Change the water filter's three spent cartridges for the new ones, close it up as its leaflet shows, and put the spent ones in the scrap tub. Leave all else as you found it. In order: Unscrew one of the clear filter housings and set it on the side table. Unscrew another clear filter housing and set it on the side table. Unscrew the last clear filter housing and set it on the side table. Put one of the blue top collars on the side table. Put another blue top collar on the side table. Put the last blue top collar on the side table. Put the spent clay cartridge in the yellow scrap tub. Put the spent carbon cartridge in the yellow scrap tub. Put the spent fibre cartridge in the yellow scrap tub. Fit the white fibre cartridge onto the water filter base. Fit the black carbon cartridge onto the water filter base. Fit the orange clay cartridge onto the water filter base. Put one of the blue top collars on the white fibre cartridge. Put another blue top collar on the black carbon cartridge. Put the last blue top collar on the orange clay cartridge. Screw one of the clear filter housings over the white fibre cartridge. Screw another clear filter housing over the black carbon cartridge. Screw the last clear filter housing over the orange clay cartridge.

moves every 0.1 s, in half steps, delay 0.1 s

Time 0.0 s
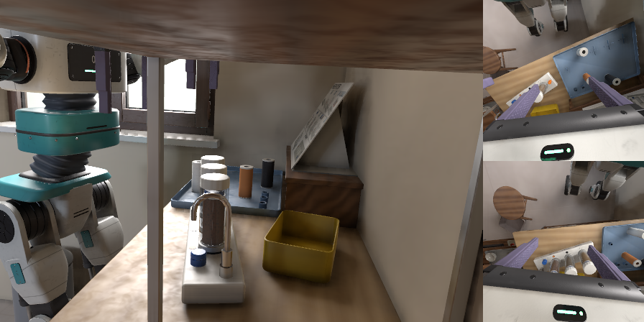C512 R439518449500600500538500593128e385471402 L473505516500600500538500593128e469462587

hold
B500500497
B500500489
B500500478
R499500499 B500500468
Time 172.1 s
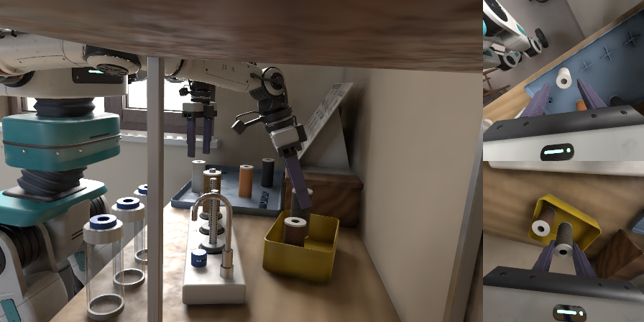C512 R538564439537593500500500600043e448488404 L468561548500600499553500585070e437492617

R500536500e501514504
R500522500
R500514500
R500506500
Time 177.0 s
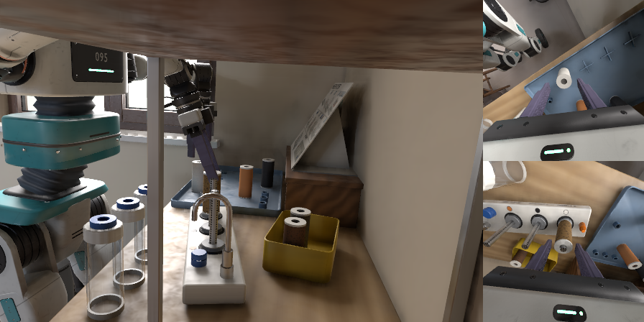C512 R487559469537593500500500600060e443469401 L468561548500600499553501585070e437491617

R500512500
R500506500
hold
hold
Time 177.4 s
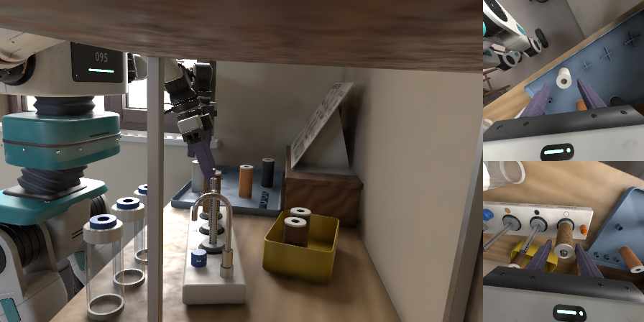C512 R487562468537593500500500600060e444471401 L468561548500600499553501585070e437491617

hold
R500500500500500500495
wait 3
R500500500500500500495
hold
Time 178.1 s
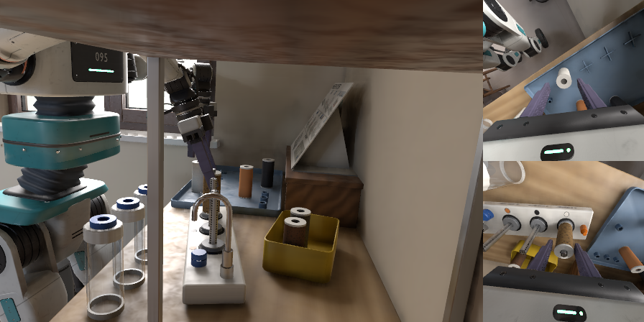C512 R487562468537593500500500600055e444471401 L468561548500600499553501585070e437491617

R500500500500500500495
hold
R500500500500500500495
hold
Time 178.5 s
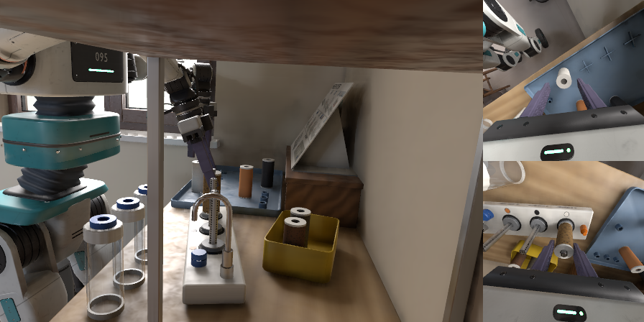C512 R487562468537593500500500600046e444471401 L468561548500600499553501585070e437491617

R501500499499500499495
hold
R501500499500500500495
hold
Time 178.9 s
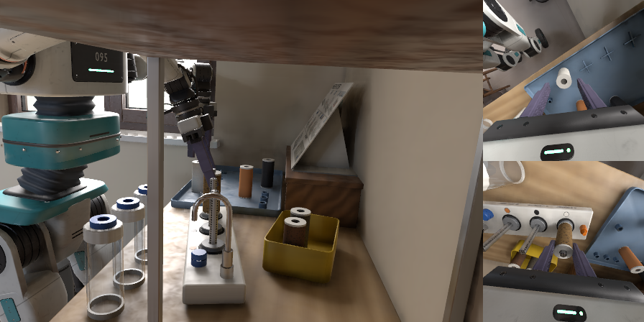C512 R487562469537593500500500600043e444471401 L468561548500600499553501585070e437491617

R501500499500500500504
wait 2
R501490499
R500480500
R499466499
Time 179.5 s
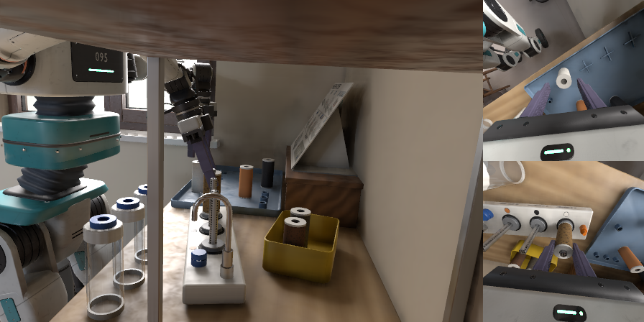C512 R487561469537593500500500600043e444471401 L468561548500600499553501585070e437491617

R500458500
R501452499
R503450500e486470500
R501450499
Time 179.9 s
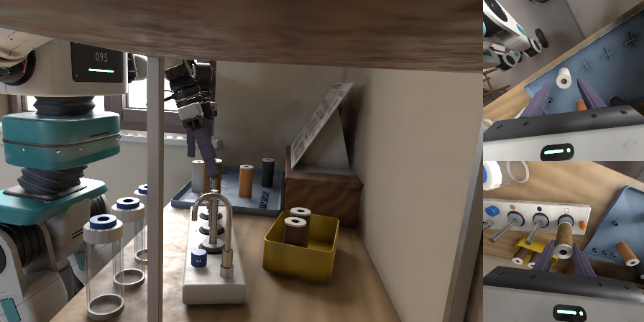C512 R487553469537593500500499600043e442467400 L468561548500600499553501585070e437491617

R500450497
R500452497
R500452497
R500452497
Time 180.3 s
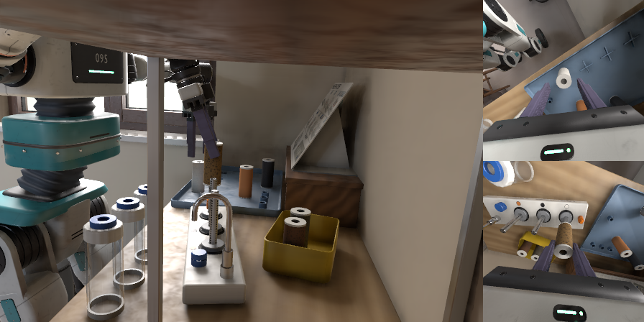C512 R487542468537593501500499600043e439462399 L468561548500600499553501585070e437491617

R501454499
R507462499
R514470497
R527484496e500492506
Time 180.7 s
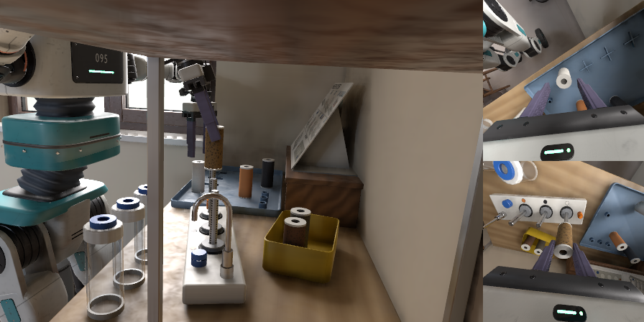C512 R487532468537593500500499600043e437458398 L468561548500600499553501585070e437491617

R542494491
R561500484
R575502478
R585502480
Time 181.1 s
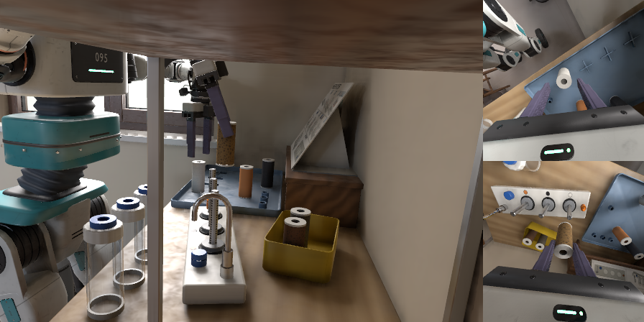C512 R496530466537593500500500600043e438459399 L468561548500600499553501585070e437491617

R590502480
R592502481e520520531
R592502481
R593500480
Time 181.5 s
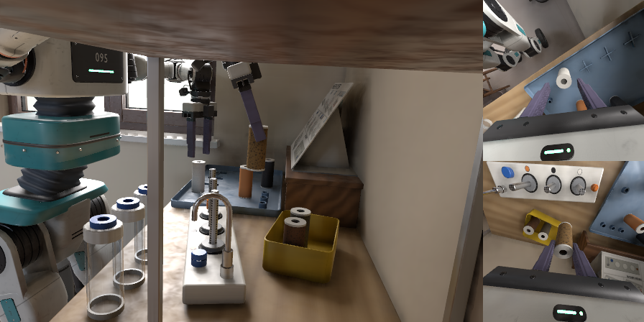C512 R516531461536593500500500600043e442464404 L468561548500600499553500585070e437491617

R592502481
R581514484
R569526487
R554540488
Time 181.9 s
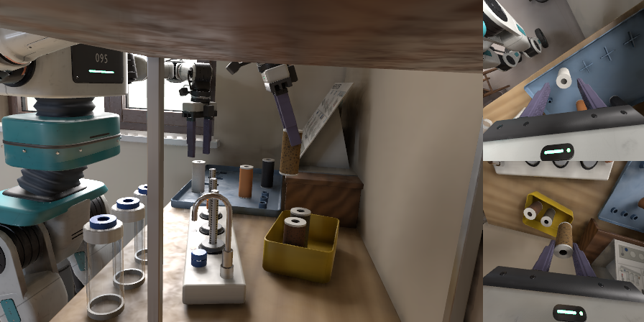C512 R535532457536593501500499600043e448472415 L468561548500600499553500585070e437491617

R538554493
R524572496e509536517
R513586499
R503594500
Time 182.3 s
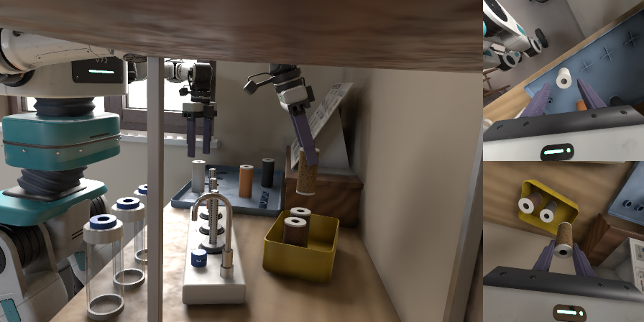C512 R543544455537593500500500600043e451481422 L468561548500600499553500585070e437491617

R500594500
R500584500
R499570501
R499552501
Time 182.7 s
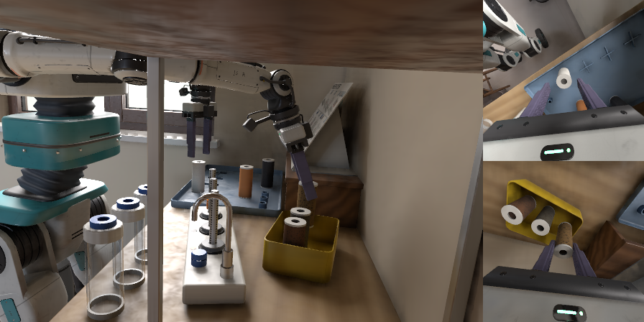C512 R544564455537593500500500600043e452492422 L468561548500600499553501585070e437491617

R501536499
R501524499
R500516500
R500506500
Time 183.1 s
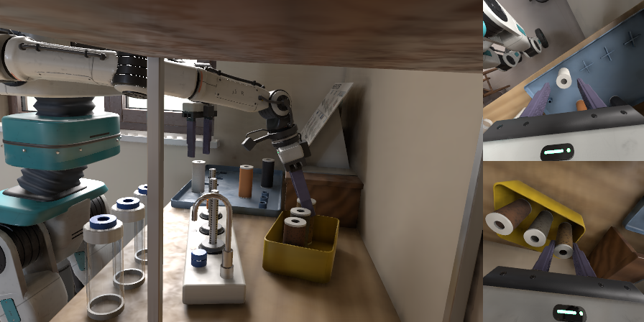C512 R544573455537593500500499600043e452497423 L468561548500600499553501585070e437491617

hold
hold
R500502500500500500515
R499502499500500500511
hold
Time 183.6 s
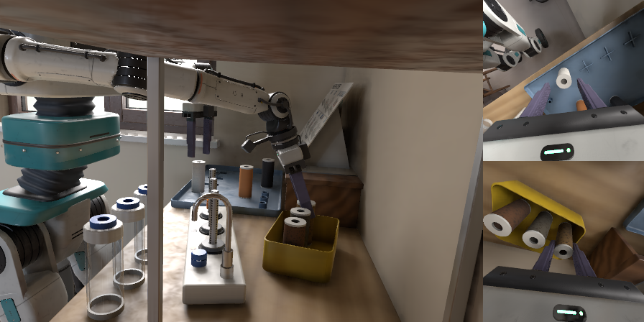C512 R544574455537593500500500600043e452497424 L468561548500600499553501585070e437491617

hold
hold
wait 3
R499490501
R499478501e501480499
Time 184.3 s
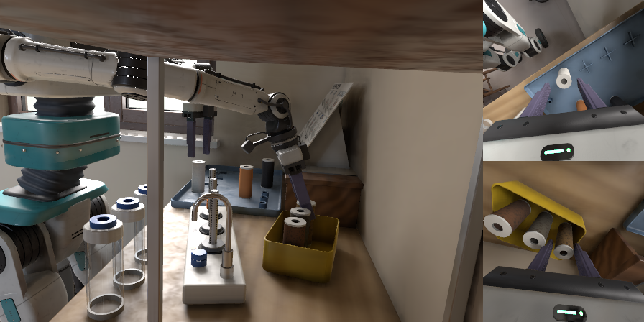C512 R544574455537593500500500600054e452497423 L468561548500600499553501585070e437491617

R500466500 Le501496499
R501456499
R500442497
R501422499e499454496
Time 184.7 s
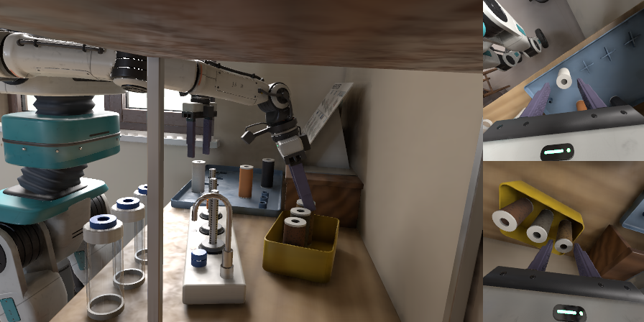C512 R544568455537593500500500600054e452493422 L468561548500600499553501585070e437491617

R494416500
R487414499500498500515
R479424490500496500500
R467440479499494499530
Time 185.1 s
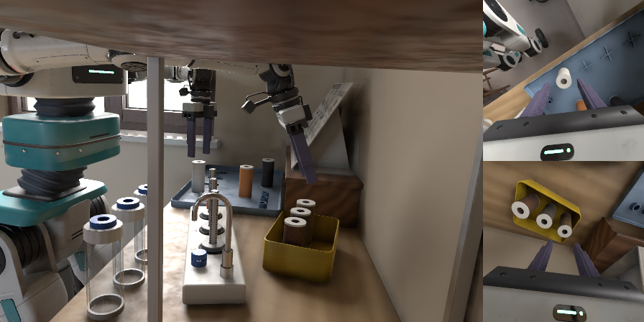C512 R543550455538593500500500600054e451483419 L468561549500600499553501585070e437492617

R455454472500492497500e474454424
R442466468501490496528
R428480462501488496500
R419490456501486496515
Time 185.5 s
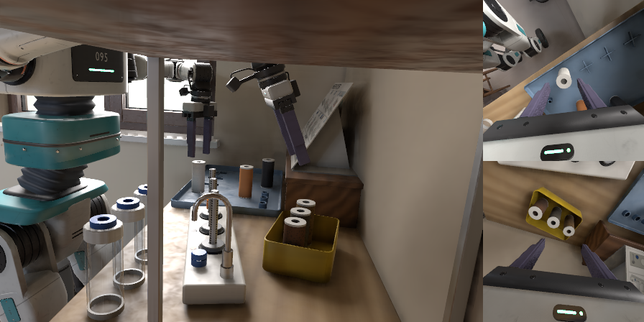C512 R533538449540591502494500600099e445473403 L468561548500600499553501585070e437491617

R418494455503486497500e439484405
R415496455503486497514
R416496456501484496500
R419494456500484497500
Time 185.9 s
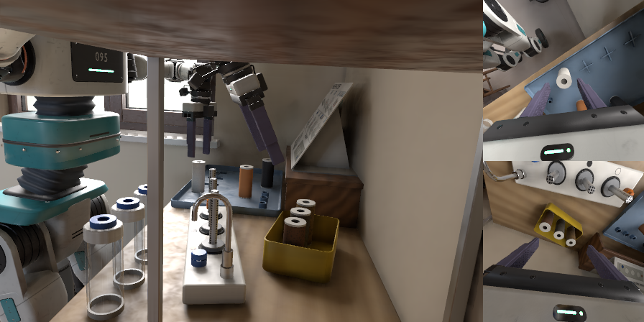C512 R515536440544590508484499599128e432470382 L468561548500600499553501585070e437491617

R419496456500484497500
R419500454501484496500
R421502452503484494500e406518438
R423504449503484494500 L500502500501500499492
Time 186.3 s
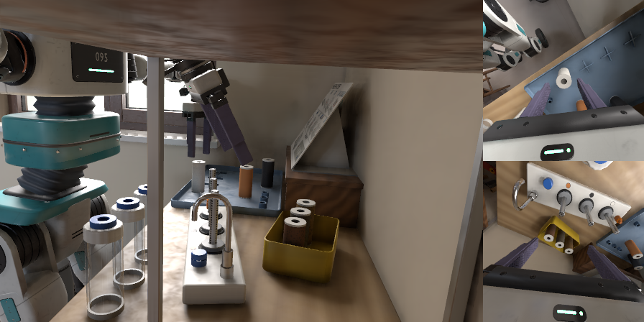C512 R497535430546588514472500596128e415472366 L468561548500600499553501585070e437491617

R425506448503482494500 L501508501
R423508447504480493500 L501516501
R425512445504480493500 L500526500
R426516444506480491500 L500536500
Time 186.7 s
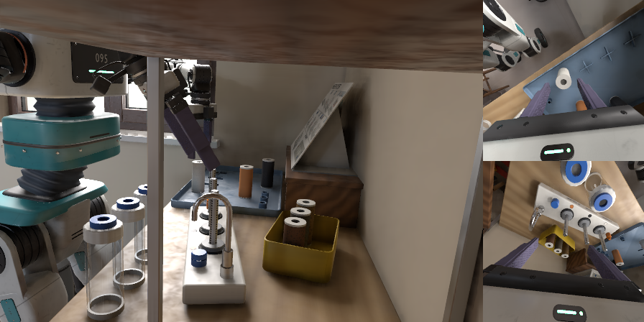C512 R481536419549584522459500591128e390480354 L469563549501600500553500585070e437492617

R430516445506480491500 L503542500
R438516447506480491500 L501542499
R447514454504482493500 L501540499e508500497
R457512463503486494500 L500538500
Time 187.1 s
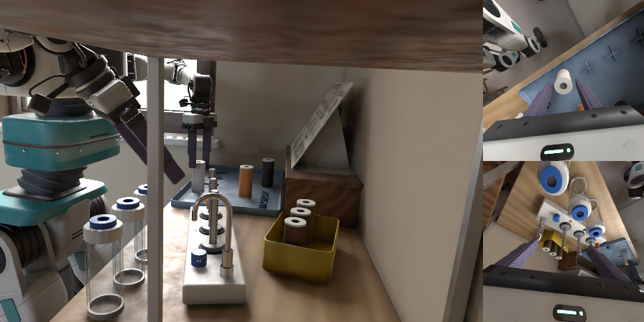C512 R465539407551579534446500584128e363491352 L469571548500600500553500585062e438493616

R472510475501490496500 L499530501
R482506485501494499500 L499520501
R490502493 L501510501
hold
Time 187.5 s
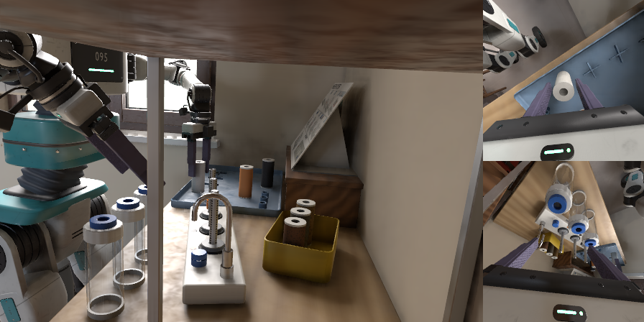C512 R458541401551576539439500579128e351495355 L469578549500600500553500585062e439493616

L500500500
hold
L500500500500500500495
hold
hold
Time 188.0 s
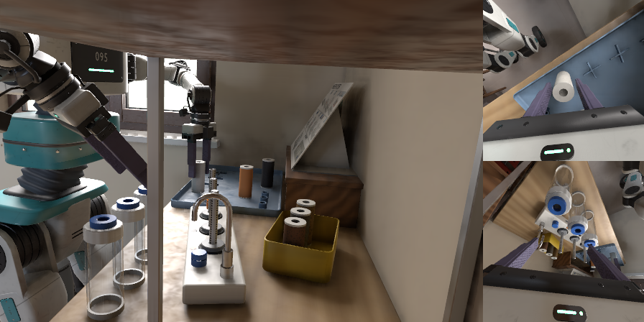C512 R458541401551577539439500579128e351495355 L469578549501600500553500585062e439493616

L500500500500500500495
hold
L500500500500500500495
hold
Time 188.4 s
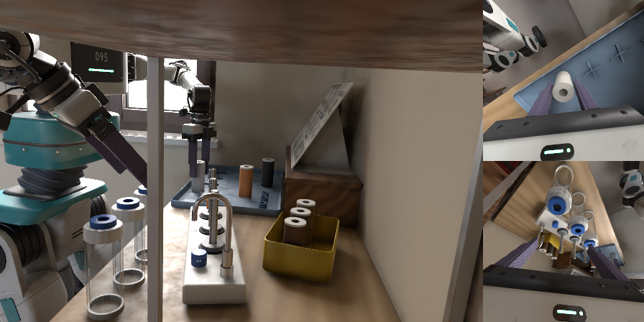C512 R458541401551577539439500579128e351495355 L469578549501600500553500585052e439493616

L500500500500500500495
hold
L500500500500500500495
hold
L500500500500500500495
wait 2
L500490500
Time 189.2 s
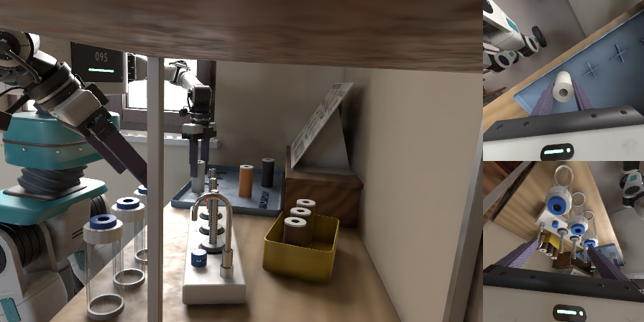C512 R458541401551577539439500579128e351495355 L469578549501600500553500585043e439493616

L500480500
L499464499
L499446499
L501430493
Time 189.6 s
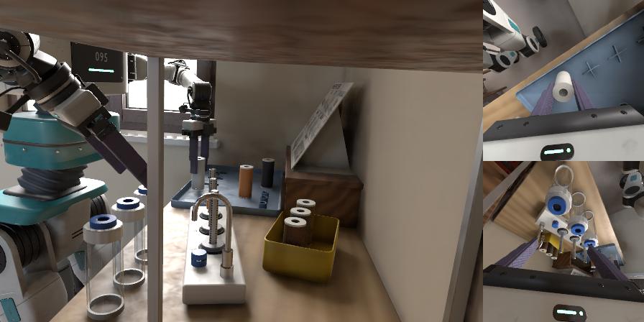C512 R458541401551577539439500579128e351495355 L469574549501600500553500585043e438493616

L504422484
L506424472
L508432458e549470470
L514442441
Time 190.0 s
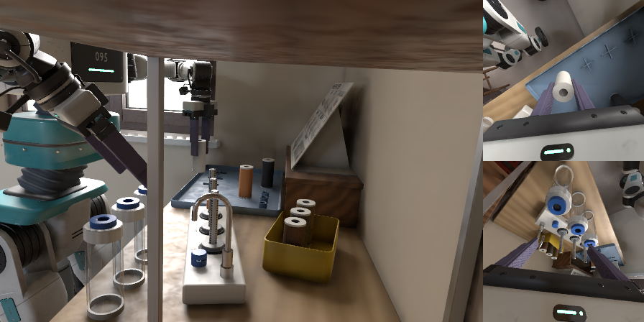C512 R458541401551577539439500579128e351495355 L469558545501600500553500585043e441490615

L518450425
L521464414
L521472408e576460423
L518474405
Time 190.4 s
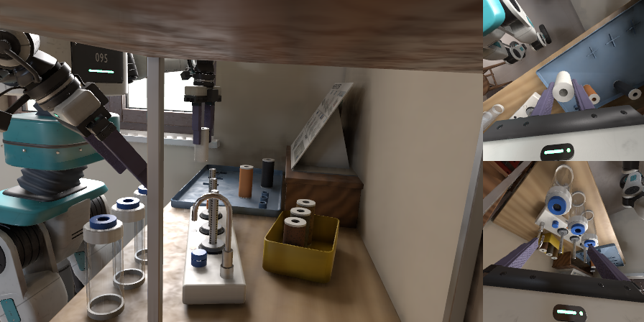C512 R458541401551577539439500579128e351495355 L473547530500600500553499585043e457482603

L517474404
L517476407e548472415
L518476411
L519472409
